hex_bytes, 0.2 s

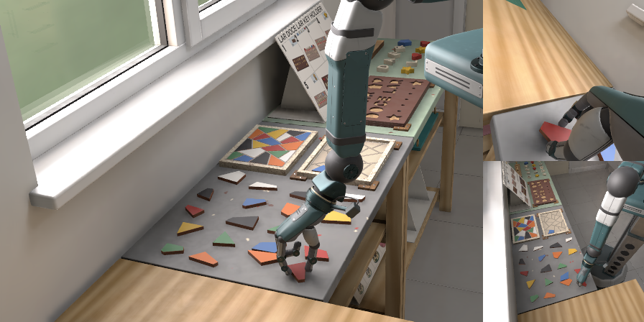R 50 847 1206, 3 100 -9, -99 2 -14, 14, tips 16 26 124, 15 68 125, 7 43 70. Base. Camera 866, -4 44 90, 100 8 0

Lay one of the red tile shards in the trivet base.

8038017E1800800800FFF800800800800800800800800800800800800
